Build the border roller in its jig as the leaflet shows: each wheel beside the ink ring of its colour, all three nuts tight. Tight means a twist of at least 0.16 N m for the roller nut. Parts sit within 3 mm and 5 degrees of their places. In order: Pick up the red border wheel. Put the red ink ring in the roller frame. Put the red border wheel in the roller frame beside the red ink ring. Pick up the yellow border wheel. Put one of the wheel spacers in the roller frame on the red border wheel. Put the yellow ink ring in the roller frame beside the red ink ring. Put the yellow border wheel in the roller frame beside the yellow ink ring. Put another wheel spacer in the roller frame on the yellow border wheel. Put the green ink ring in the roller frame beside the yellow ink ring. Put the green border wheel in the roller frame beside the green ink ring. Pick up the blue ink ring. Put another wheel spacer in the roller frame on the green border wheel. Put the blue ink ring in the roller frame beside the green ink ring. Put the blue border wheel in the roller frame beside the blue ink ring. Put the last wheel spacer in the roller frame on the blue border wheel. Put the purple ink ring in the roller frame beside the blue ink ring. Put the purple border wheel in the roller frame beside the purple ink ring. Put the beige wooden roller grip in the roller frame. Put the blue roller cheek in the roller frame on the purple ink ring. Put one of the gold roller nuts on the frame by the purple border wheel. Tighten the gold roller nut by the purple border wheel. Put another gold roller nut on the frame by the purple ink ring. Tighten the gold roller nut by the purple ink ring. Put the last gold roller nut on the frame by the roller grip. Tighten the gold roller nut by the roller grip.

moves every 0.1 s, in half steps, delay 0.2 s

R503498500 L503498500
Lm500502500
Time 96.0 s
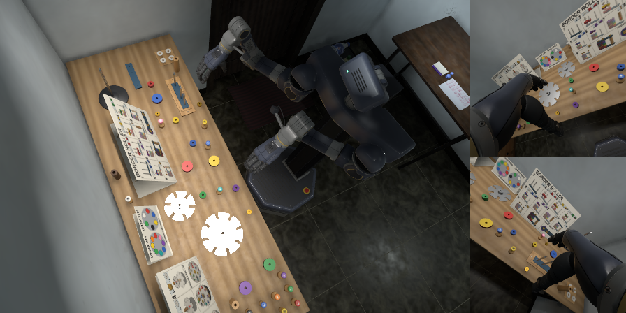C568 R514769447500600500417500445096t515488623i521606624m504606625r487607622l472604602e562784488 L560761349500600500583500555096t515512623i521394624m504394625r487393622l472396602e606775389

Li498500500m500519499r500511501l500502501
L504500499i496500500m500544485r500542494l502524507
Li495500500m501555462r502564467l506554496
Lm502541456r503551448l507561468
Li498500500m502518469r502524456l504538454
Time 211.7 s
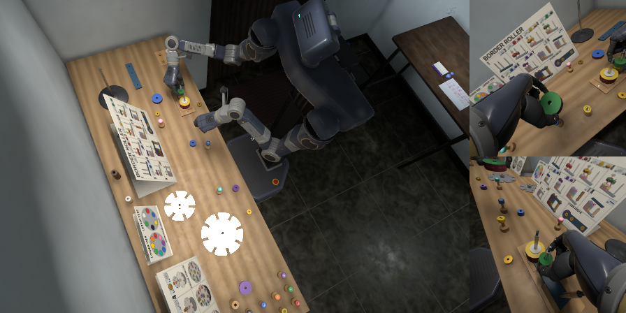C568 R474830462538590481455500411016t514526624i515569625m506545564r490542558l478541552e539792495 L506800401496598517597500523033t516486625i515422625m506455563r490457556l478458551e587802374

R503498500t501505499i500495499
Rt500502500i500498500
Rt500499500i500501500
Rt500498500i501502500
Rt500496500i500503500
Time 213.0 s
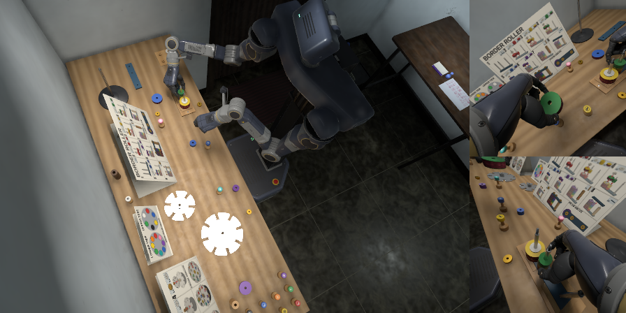C568 R474830462538591481455500411026t515519624i515575625m506544571r490540563l478540556e539792495 L506800401496598517597500523033t516486625i515422625m506455563r490457556l478458551e587802374

R503478500m500500501l500500501 L489502518500498500500
R503456500 L479504536500496500500
R501436501e491486517 L471506560
R501422501e488482522 L466508575500498500500
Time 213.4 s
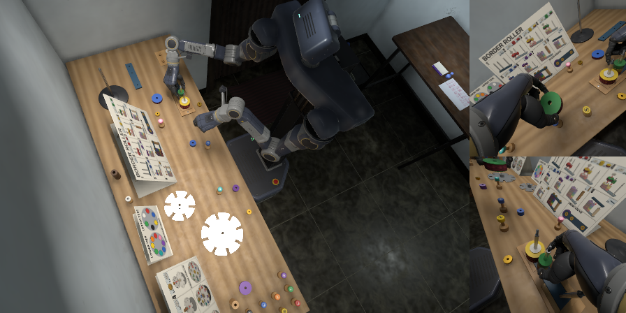C568 R474827462538591481455500411026t515519624i515575625m506543574r490540566l479539559e539792496 L504801404496598517597499524033t516486625i515422625m506455563r490457556l478458551e585801376

R501426507501506501500e489484518 L464510582500498500500
R496438517503512503500e495486515 L460510583500496503500
R487454542503520506500e503488519 L460508583500496503500
R482472566504528507500e512490519 L461508582500496500500
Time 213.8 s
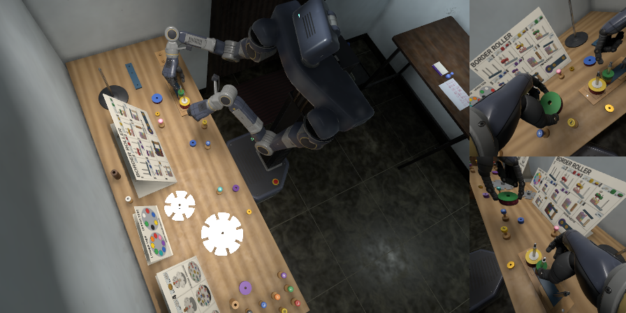C568 R473812464536591481452500412026t515519624i515575625m506543574r490540566l479539559e537788500 L495803421497599516597499526033t516486625i515422625m506455563r490457556l478458551e576796384

R481490586504534507500e519494518 L461506582501496501500
R479504595504534507500e521494516 L460504580501496501500
R479510595507534507500 L463508575501496501500
R478510594510534507500 L469512564501496501500
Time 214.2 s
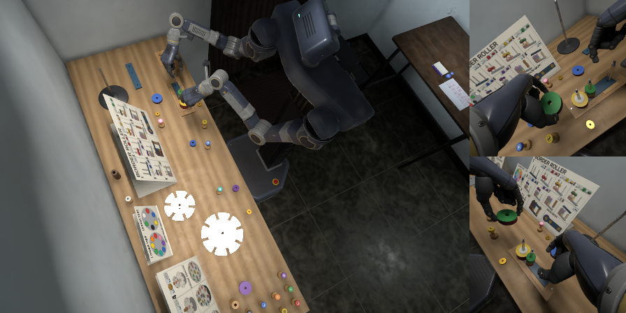C568 R468807480526593476434499425026t515519624i515575625m506543574r490540566l479539559e541787504 L486806440496599516596499529033t516486625i515422625m506455563r490457556l478458551e568787394

R478508594510534507500 L481518539
R478506594510534507500 L494522517501498501500
R478510591510534505500e503486519 L501516504
R478520588510532505500e502486517
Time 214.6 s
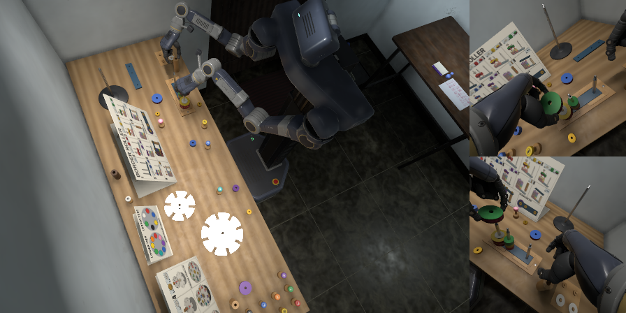C568 R462810501515596476416499445026t515519624i515575625m506543574r490540566l479539559e543785507 L480809452496599516595499531033t516486625i515422625m506455563r490457556l478458551e564781400

R483540576510528505500
R489560562508526503500
R495578542507520502500
R500586527507514502500
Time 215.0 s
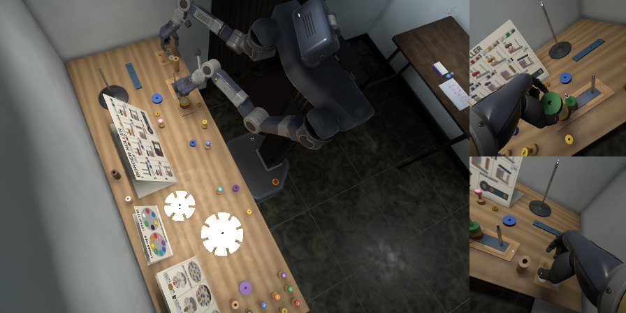C568 R457817520507598480406500466026t515519624i515575625m506543574r490540566l479539559e544784508 L480811452495599516595500532033t516486625i515422625m506455563r490457556l478458551e564781400

R502574514506510503500
R504552504
R503526500501502501500
hold
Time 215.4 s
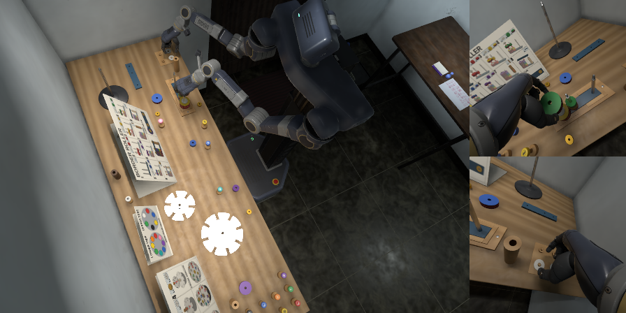C568 R456834526504598482403500476026t515519624i515575625m506543574r490540566l479539559e545788504 L479811452495599516595500532033t516486625i515422625m506455563r490457556l478458551e564781400

Lt499491499
hold
hold
hold
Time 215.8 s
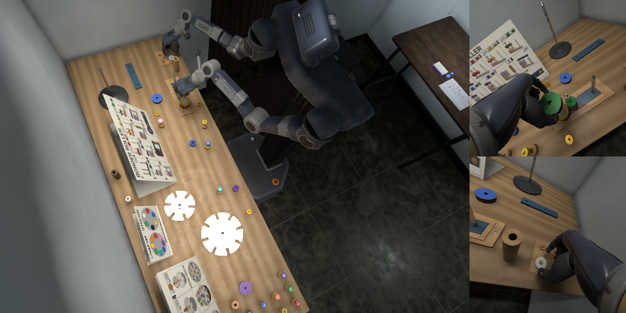C568 R456836526504598483403500477026t515519624i515575625m506543574r490540566l479539559e545788504 L479811452495599516595500532033t516486625i515422625m506455563r490457556l478458551e564781400

L501496499
hold
hold
hold
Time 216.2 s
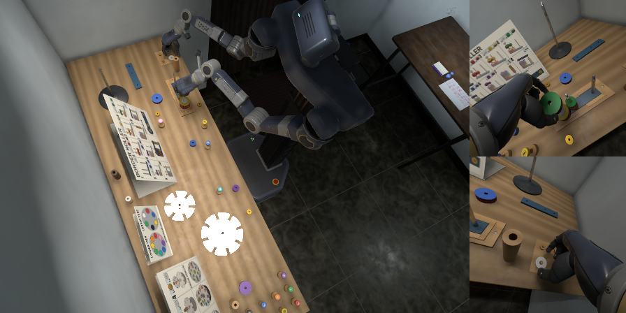C568 R456836526504598483403500477026t515519624i515575625m506543574r490540566l479539559e545788504 L479810452495599516595500532033t515486625i515421625m506455563r490457556l478458551e564781400

L503498497
L503500494
L502502493t501491499
L500502494
L502502496
L503506497
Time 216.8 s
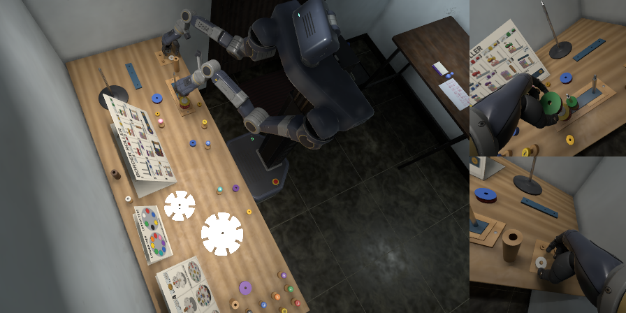C568 R456836526504598483403500477026t515519624i515575625m506543574r490540566l479539559e545788504 L479811451495599516595500532033t515486625i515421625m506455563r490457556l478458551e564781399

L501508499
L501508499
L503508497
L504510499
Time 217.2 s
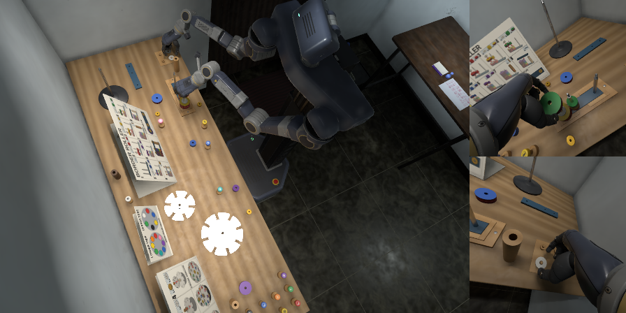C568 R456836526504598483403500477026t515519624i515575625m506543574r490540566l479539559e545788504 L479812451495599516595499532032t515486625i515421625m506455563r490457556l478458551e564782399

L504510499
L504508499
L503508497
L501508499
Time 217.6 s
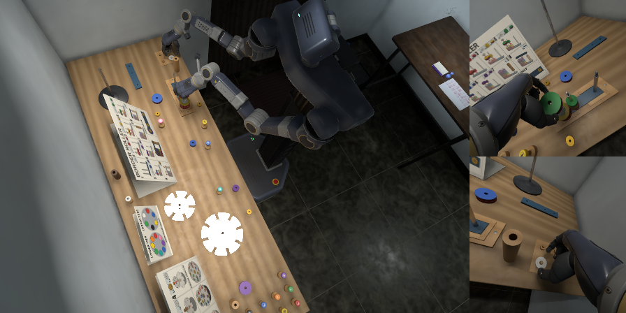C568 R456836526504598483403500477026t515519624i515575625m506543574r490540566l479539559e545788504 L479815451495599516595499532032t515486625i515421625m506455563r490457556l478458551e565782399

L501508499
L504498499
hold
hold
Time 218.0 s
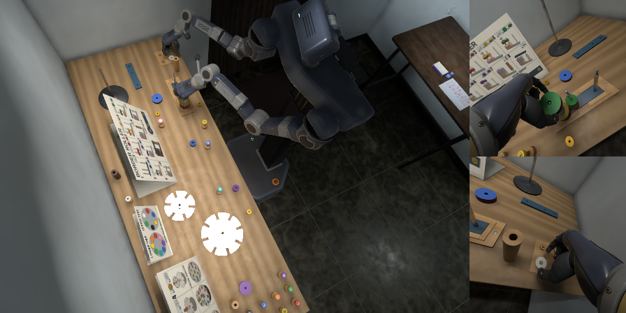C568 R456836526504598483403500477026t515519624i515575625m506543574r490540566l479539559e545788504 L479816451495598517595500532033t515486624i515422625m506455563r490457556l478458551e565783398

hold
hold
hold
hold
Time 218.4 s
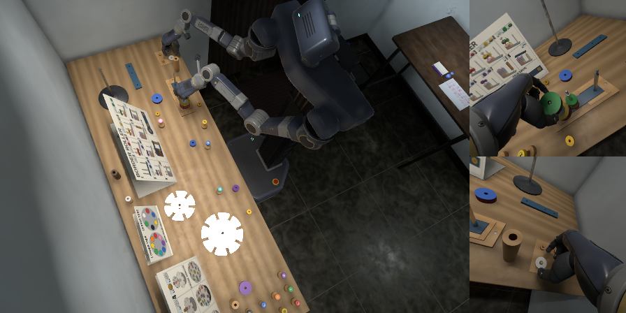C568 R456836526504598483403500477026t515519624i515575625m506543574r490540566l479539559e545788504 L479816451495599516595500532033t515486624i515422625m506455563r490457556l478458551e565783398

hold
L503500497
hold
hold
L504500499
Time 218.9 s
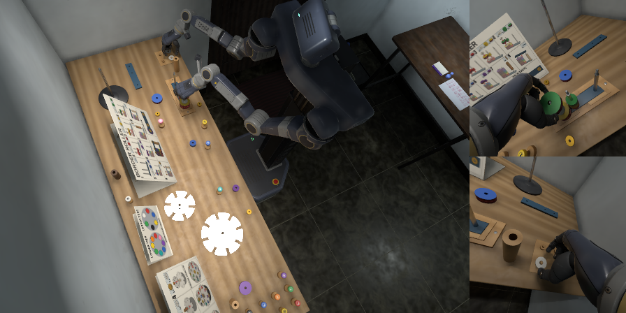C568 R456836526504598483403500477026t515519624i515575625m506543574r490540566l479539559e545788504 L479816450495599516595500532033t515486624i515422625m506455563r490457556l478458551e565783398

L504500502
hold
L501500501
hold
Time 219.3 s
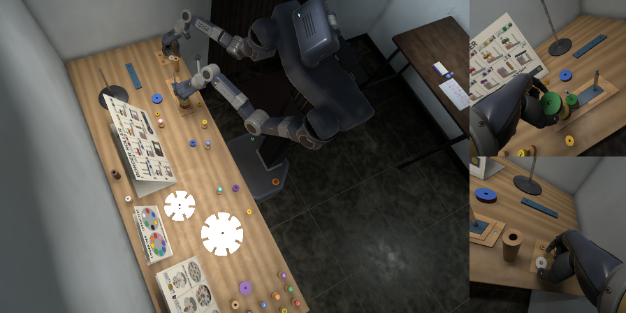C568 R456836526504598483403500477026t515519624i515575625m506543574r490540566l479539559e545788504 L479816451495599516595500532032t515486624i515422625m506455563r490457556l478458551e565783398

L500498500
L500498497
hold
L502500496
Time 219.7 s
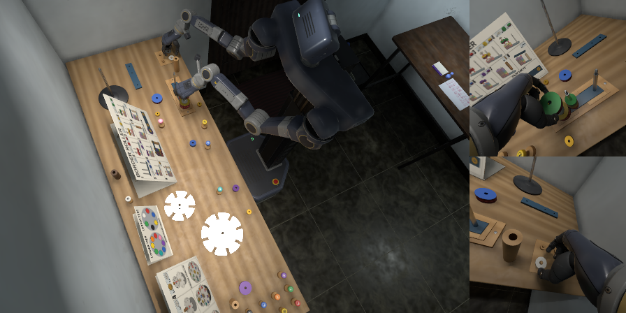C568 R456836526504598483403500477026t515519624i515575625m506543574r490540566l479539559e545788504 L479817451495599516595499532033t515486624i515422625m506455563r490457556l478458551e565783398

hold
L503500497
L504502496
hold
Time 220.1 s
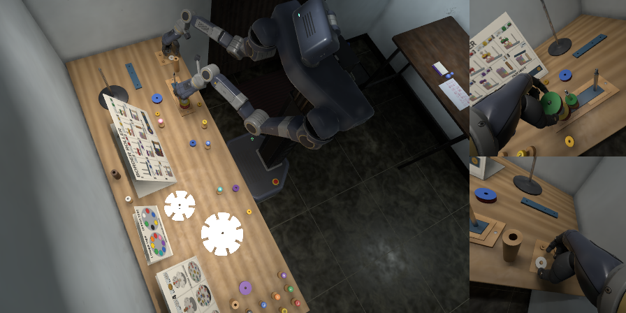C568 R456836526504598483403500477026t515519624i515575625m506543574r490540566l479539559e545788504 L479817451495599516595499532033t515486624i515422625m506455563r490457556l478458551e565783398

L503500500
hold
hold
L501514499
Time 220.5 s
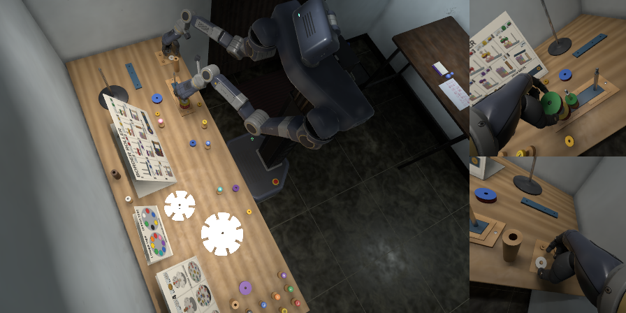C568 R456836526504598483403500477026t515519624i515575625m506543574r490540566l479539559e545788504 L479817451495599516595499532033t516486624i515422625m506455563r490457556l478458551e565783398

L501532499
L503540497
L504540499
L504536499
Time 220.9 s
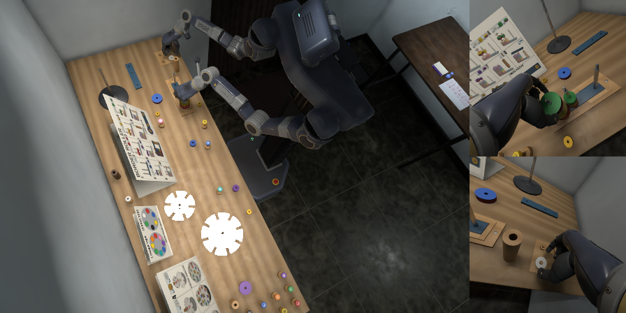C568 R456836526504598483403500477026t515519624i515575625m506543574r490540566l479539559e545788504 L479822451495599516595499532033t516486624i515422625m506455563r490457556l478458551e566783398

L503526497
L503514497
hold
hold
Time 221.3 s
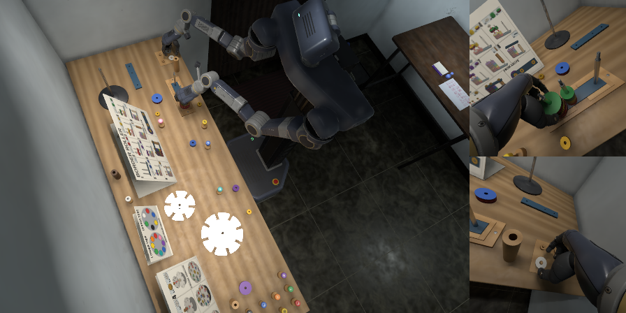C568 R456836526504598483403500477026t515519624i515575625m506543574r490540566l479539559e545788504 L479830451495599516595500532033t516486624i515422625m506455563r490457556l478458551e566785397

hold
Lt500495500i500504500
Lt499500500i500501500
R503498500 Lt500502500i500498500
Lt500503500i500497500
Lt500503500i500496500
Lt500504500i500494500m500501503r500501502l500501502
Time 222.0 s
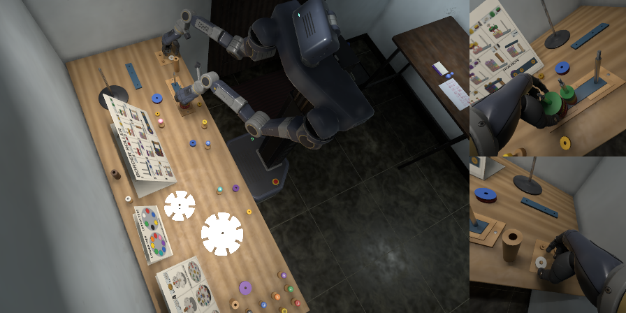C568 R456836526504598483403500477026t515519624i515575625m506543574r490540566l479539559e545788504 L479830450495599516595500532035t516488625i515420625m506455563r490457556l478458551e566785397

Lm500500506r501503504l501503503
Lm500500506r500502506l500501503
Lt500501500m500500506r500500504l501502503
Lt499501500m500501505r500500503l501502503
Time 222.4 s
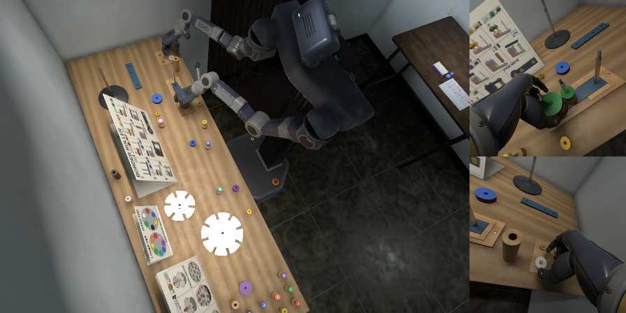C568 R456836526504598483403500477026t515519624i515575625m506543574r490540566l479539560e545788504 L479830450495599516595500532042t516492625i515414625m506456568r490459560l478460554e566785397

Lt499500500m500501504r500500502l501502503
Lr500500502l500500502
L501488499r500500502l500500502
L501472499m500500501r500500502
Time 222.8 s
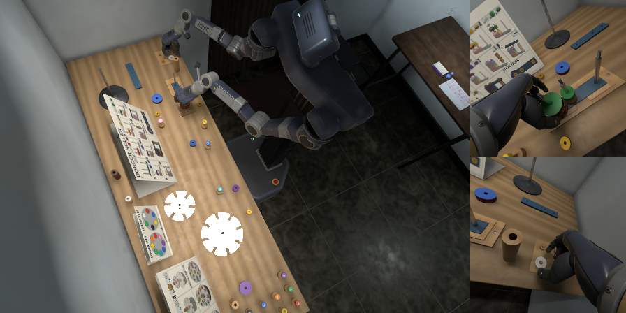C568 R456836526504598483403500477026t515519624i515575625m506543574r490540566l479539560e545788504 L479830450495599516595500532042t515493625i515414625m506457573r490459563l479462557e566785397

L501456499
L503444500l500499501
L501440499
L501440499r500501501
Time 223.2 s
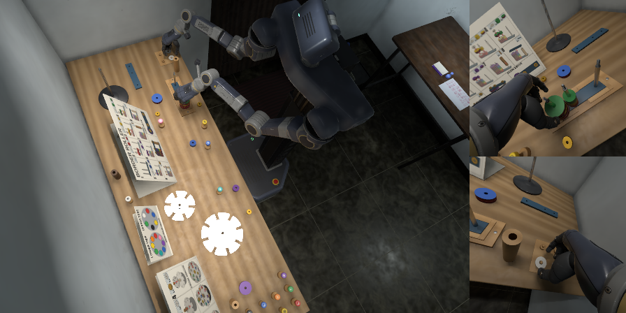C568 R456836526504598483403500477026t515519624i515575625m506543574r490540566l479539560e545788504 L479821451495598517595500532042t515493625i515414625m506457574r490459565l479462559e566784398

L501456486501506501500
L501484463504514502500
L507512439507522502500
L513526423510530502500
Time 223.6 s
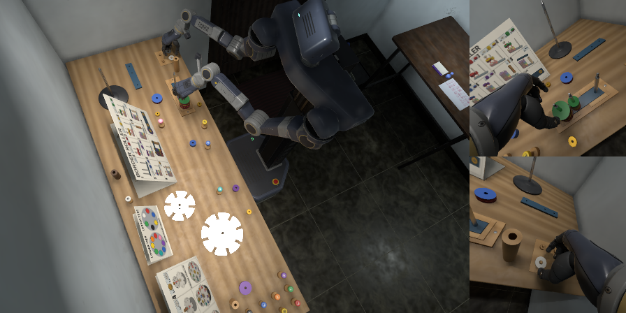C568 R456836526504598483403500477026t515519624i515575625m506543574r490540566l479539560e545788504 L479812447495598518596500527042t515493625i515414625m506457574r490460566l479461559e566785395

L516532411511534500500
L518534407511534500500
L521532407511534500500
L526530408511534500500
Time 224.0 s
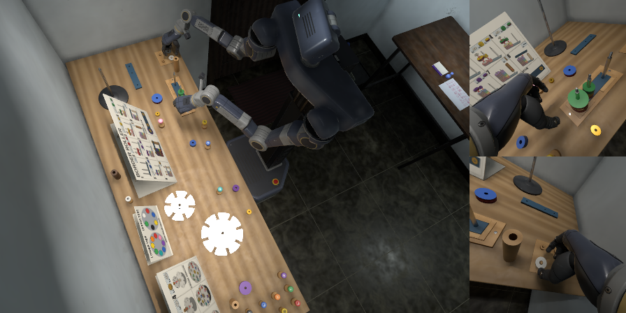C568 R456836526504598483403500477026t515519624i515575625m506543574r490540566l479539560e545788504 L482819428500596527600499502042t515493625i515414625m506457574r490460566l479461559e574796380

L529528405513536499500
L532526405511536498500
L531528409511534498500
L527534418510534496500
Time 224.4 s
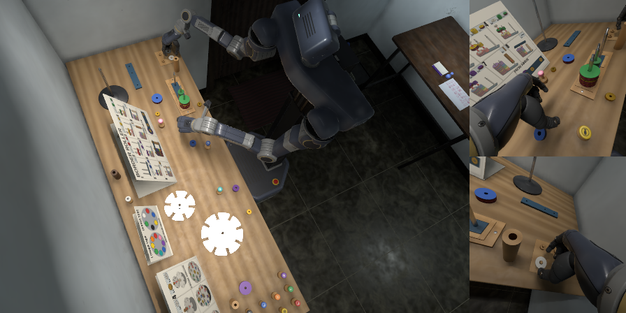C568 R456836526504598483403500477026t515519624i515575625m506543574r490540566l479539560e544788504 L487825410507594534598500479042t515493625i515414625m506457574r490460566l479461559e581800372

L521540440507528496500
L511540471506518497500
L507530490503510497500
hold
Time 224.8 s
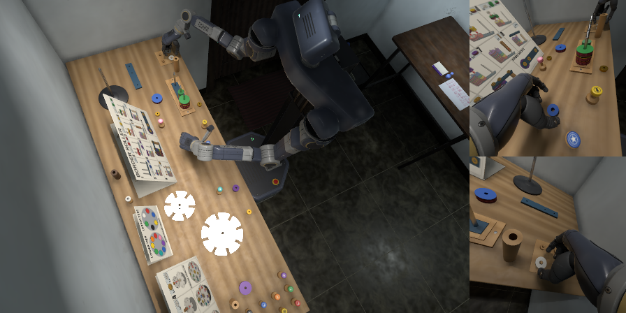C568 R456836526504598483403500477026t515519624i515575625m506543574r490540566l479539560e544788504 L492834395518591538590500457042t515493625i515414625m506457574r490460566l479461559e582801366

L503502500
hold
hold
hold
L503516503500500503500t500496500i500506500
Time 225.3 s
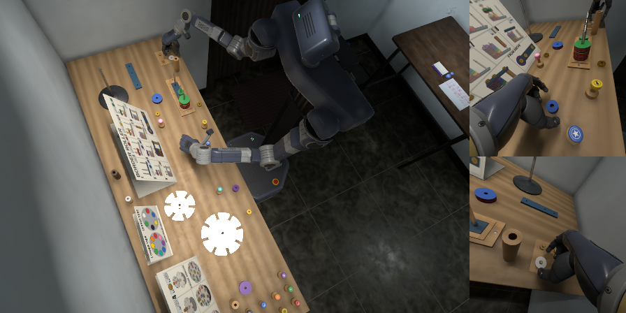C568 R456836526504598483403500477026t515519624i515575625m506543574r490540566l479539560e544788504 L493836395519591537590499455042t515493625i515414625m506457574r490460566l479461559e581801366

L503532506
L503536503i500506500
L501528501t500497500i500503500
L501516499t500497500
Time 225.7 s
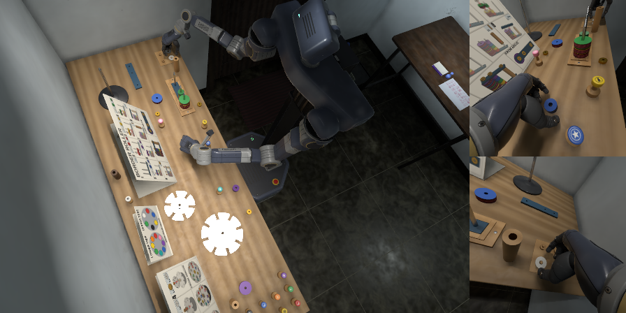C568 R456836526504598483403500477026t515519624i515575625m506543574r490540566l479539560e544788504 L493841396519591537589500455036t515490625i515419625m506457574r490460566l479461559e582801366

Lt500497500
Lt500499500i500502500
L503498500t500495500i500507500m500500498r500499498l500500499
Lt500498500i500502500m500499500r500500499l501500500
Lt500499500i499498500
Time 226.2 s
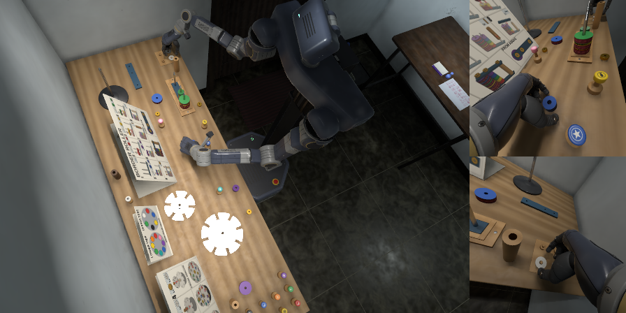C568 R456836526504598483403500477026t515519624i515575625m506543574r490540566l479539560e544788504 L493844396518591537589500455032t515486625i515422625m506457574r490460566l479461559e582802366

Li500496500m500500501r500500501l500500501
hold
Lt500496500i500504500
Lt500487500i500512500
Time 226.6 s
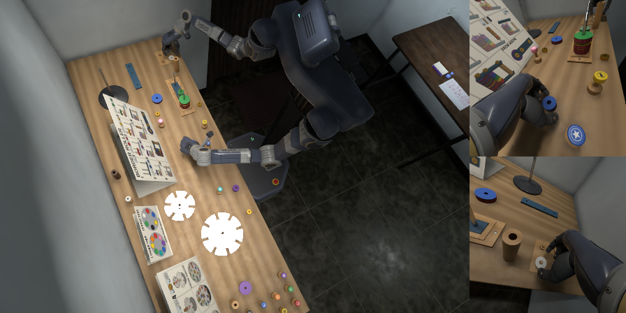C568 R456836526504598483403500477026t515519624i515575625m506543574r490540566l479539560e544788504 L493844396518591537590500455030t515485625i515422625m506456574r490460566l479461560e582802366

L500500497
Lt500495500i500505500
Lt500496499i500504499m500500499r500500499l501500499
Lt501494498i501507498m500500497r500500497l501500497
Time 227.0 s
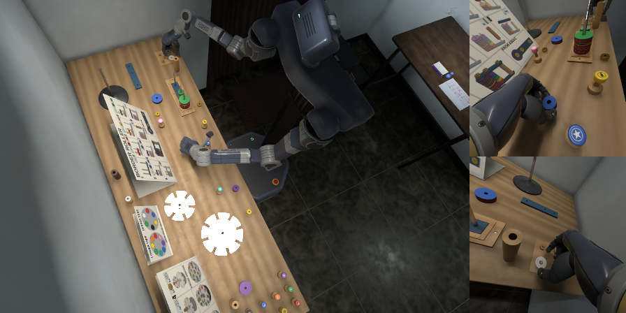C568 R456836526504598483403500477026t515519624i515575625m506543574r490540566l479539560e544788504 L492844395518591537589500455016t515475625i515431625m506457574r490460566l478461560e582802366

hold
Lt501493499i501507499m500500497r500500497
Lm500500497r500500497l500500498
Lt500493499m500500497l500500498
Lm500500497r500500497l500500498
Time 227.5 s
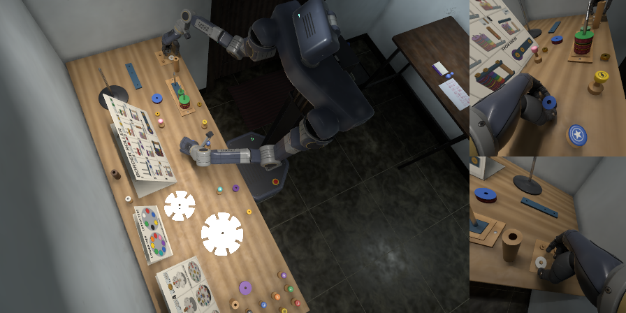C568 R456836526504598483403500477026t515519624i515575625m506543574r490540566l479539560e544788504 L492844395518591537590500455015t515475624i515432625m506456571r490460563l479461557e582801366

Lm500500497r500500497l500499498
hold
Lm500499498r500499498l500499498
hold
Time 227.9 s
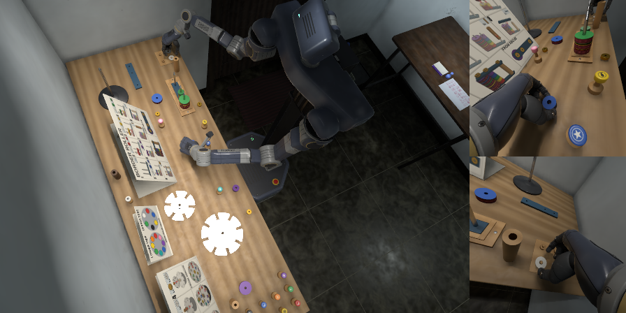C568 R456836526504598483403500477026t515519624i515575625m506543574r490540566l479539560e544788504 L492844395518591537590500455015t515474625i515432625m506456566r490460559l479460554e582801366

R501496499 L503496500
R501488499 L503480503t501493498m500500499r499498499l500499499
R501482499 L501464507
R503494497 L501450521
R503508497 L497444538
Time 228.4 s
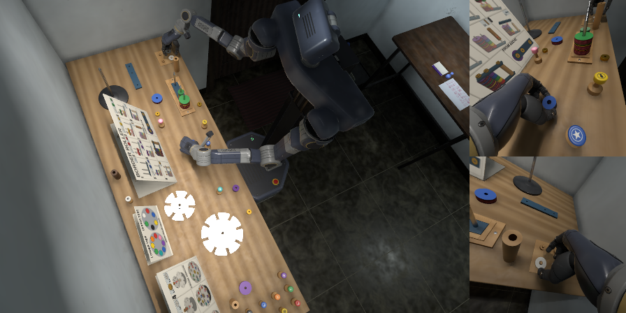C568 R456835526504598483403500476026t515519624i515575625m506543574r490540566l479539560e544788504 L492842396518591537590500456015t515474624i515432625m506455565r490459558l478459552e582802366

R503510500 L498448548
L498454551
L501462543
L505472528
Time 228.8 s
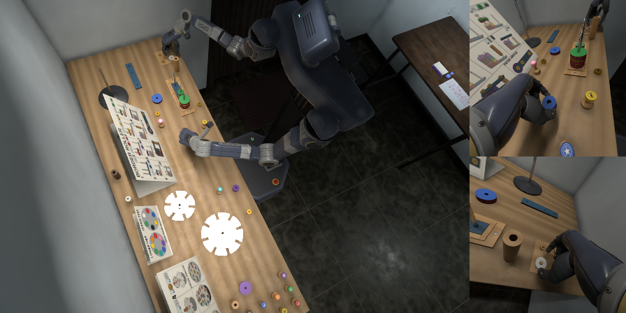C568 R456836526504598483403500477026t515519624i515575625m506543574r490540566l479539560e544788504 L491830405518591537590500455015t515474624i515432625m506456564r490457557l478458552e579800368

L504484516
R503498497
hold
hold
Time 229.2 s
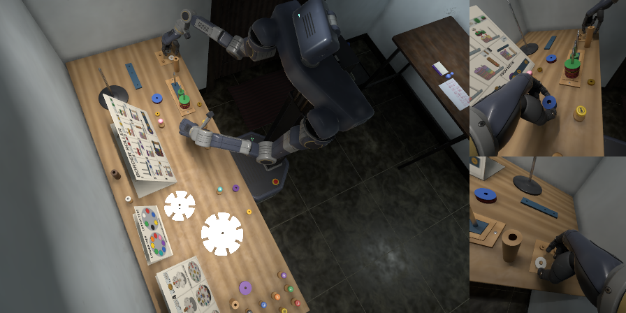C568 R456836526504598483403500477026t515519624i515575625m506543574r490540566l479539560e544788504 L492825410518591537590500455015t515474624i515432625m506456564r490457557l478458552e578800369

R503516500500500503500
R504532502
R503534500500502503500
R503528500
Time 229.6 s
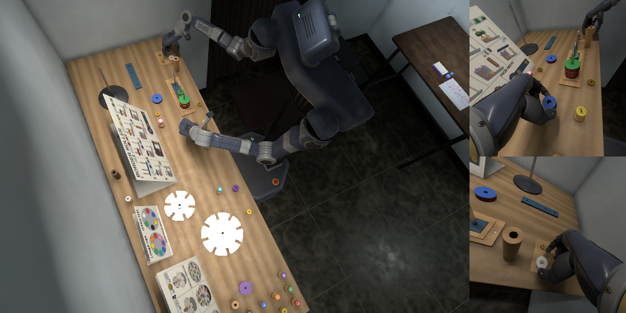C568 R456839526503598483403499477026t515519624i515575625m506543574r490540566l479539560e544788503 L491825410518591537590500455015t515474624i515432625m506456564r490457557l478458552e578800369

R501518499
hold
hold
Ri500501500
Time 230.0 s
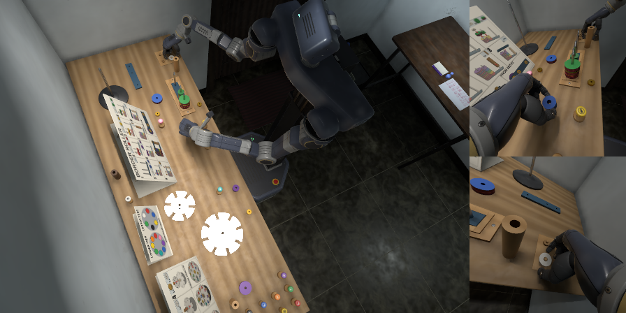C568 R456844526502598483403498477025t515519624i515574625m506543574r490540566l479539560e544789502 L491825410518591537590500455015t515474624i515432625m506456564r490457557l478458552e579800369

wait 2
Rt500509500i500492500
Rt500503500i500498500
Rt500507499i501493499m500500498r500500498l500500498
Rt500507499i501494499m500500497r500500497
Rt500505499i500495499m500500497l501500497 L503498500
Rt500506499m500500497r500500497
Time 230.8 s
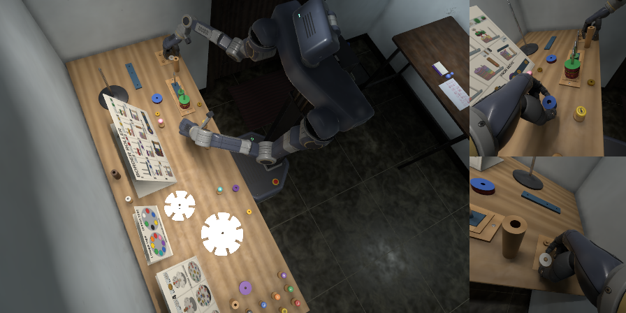C568 R456844526502598483403498477019t515523624i516569625m506543573r490540565l479539559e544789502 L491825410518591537590500455015t515474624i515432625m506456564r490457557l478458552e578800369

R501498499i500498500m500500497r500500497l501500498
Rm500500497l500500498
Rm500500497r500501497l500500498 Lt502494499
Rm500500497l500501498
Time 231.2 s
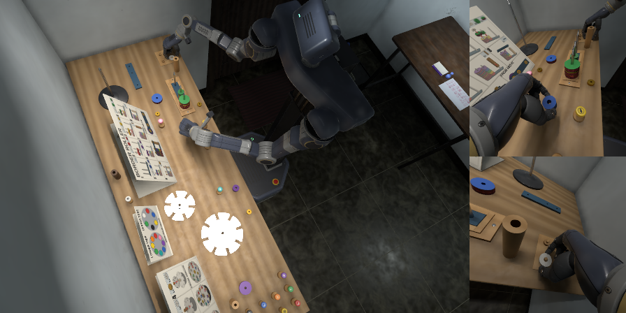C568 R456844526502598483403498477017t515524624i515567625m507544570r490540562l479539556e544789502 L492825411518591537590500455015t515474624i515432625m506456564r490457557l478458552e578800369

Rm500501498
Rr500501499l500501499
Rr500501499
R501496499
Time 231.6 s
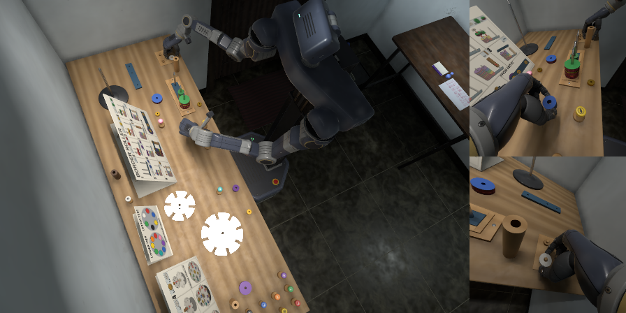C568 R456844526502598483403498477017t515524624i515567625m507544566r490541559l479540553e544789502 L492825411518591537590500455015t516474624i515432625m506456564r490457557l478458552e579800369

hold
hold
hold
R503496500
hold
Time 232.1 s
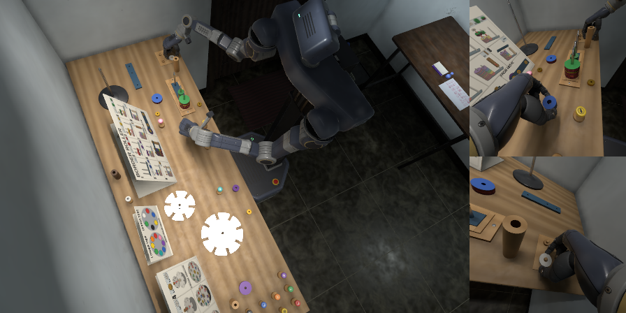C568 R456844526502598483403498477017t515524624i515567625m507544566r490542558l479541553e544789502 L491825411518591537590500455015t516474624i515432625m506456564r490457557l478458552e579800369

R501496499t501506499i500497499
Rt500504500 Lt499494499
Rm500500501r500500501l500500501
R504496499
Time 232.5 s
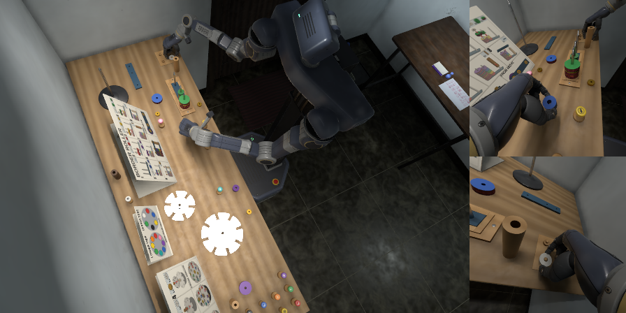C568 R456844526502598483403498477016t515525624i515567625m507544566r490542558l479541553e544789502 L492825410518591537590500455015t516474624i515432625m506456564r490457557l478458552e579800369

Rm500499502r500500502
hold
hold
R504476499500498500500
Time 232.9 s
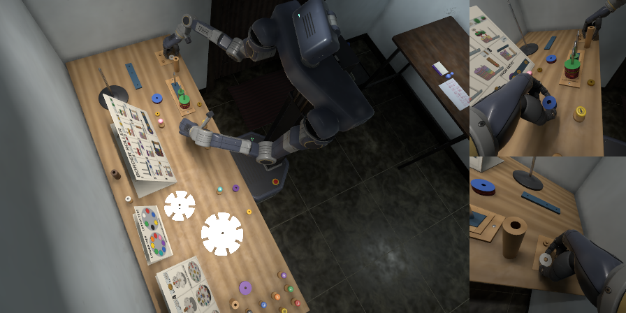C568 R456843526502598483403498477015t515525625i515567625m507544567r490542560l478541554e544790502 L492825411518591537590500455016t515475624i515432625m506456564r490457557l478458552e579800369

R504452499500496500500
R504426496500490500500
R505410487500482500500e498478527
R505408473500476500500e495476527
